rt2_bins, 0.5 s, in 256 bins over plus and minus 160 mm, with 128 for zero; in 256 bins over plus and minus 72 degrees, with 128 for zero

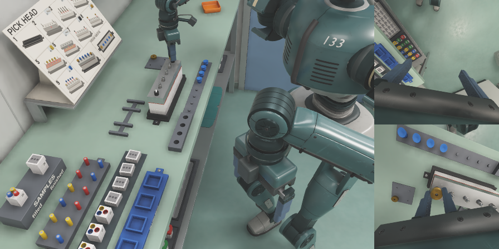R 277 -489 118, 0 0 -100, 24 97 0, 25. L 466 229 265, 0 0 -100, 0 100 0, 110. Base. Camera 745 491 822, -33 -63 -70, -86 51 -6

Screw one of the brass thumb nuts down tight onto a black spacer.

0 128 127 128 128 128 23 224 128 128 128 128 128 128 0 128 128 128
